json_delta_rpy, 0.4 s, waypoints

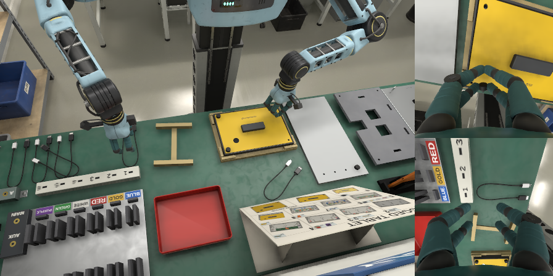R 364 -419 940, -1 0 -100, -100 1 1, 42, tips 19 -30 131, 19 29 131, -19 29 131, -19 -29 131. L 294 135 876, 3 1 -100, 21 -98 0, 0, tips 19 6 130, 19 -5 131, -19 -15 131, -19 13 131. Base. Camera 797 -282 1631, -49 15 -86, 22 98 5

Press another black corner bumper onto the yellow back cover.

{"right": {"position": {"x": -0.2, "y": 0.2, "z": 0.2}, "rotation": {"roll": -0.1, "pitch": 0.0, "yaw": 0.0}, "thumb": {"thumb_x": 0.0, "thumb_y": 0.4, "thumb_z": -0.6}, "index": {"index_x": 0.0, "index_y": 0.4, "index_z": 0.1}, "middle": {"middle_x": 0.0, "middle_y": 0.3, "middle_z": 0.0}, "ring": {"ring_x": 0.0, "ring_y": -0.3, "ring_z": 0.0}}, "left": {"position": {"x": 1.6, "y": -0.8, "z": 1.1}, "rotation": {"roll": -0.4, "pitch": -0.1, "yaw": -2.2}, "thumb": {"thumb_x": 0.0, "thumb_y": -8.7, "thumb_z": -3.8}, "index": {"index_x": 0.0, "index_y": 14.4, "index_z": -7.6}, "middle": {"middle_x": 0.0, "middle_y": 15.9, "middle_z": -6.1}, "ring": {"ring_x": 0.0, "ring_y": -16.0, "ring_z": -6.9}}, "base": {"forward": 0.0, "left": 0.1, "turn_left": 0.0}}
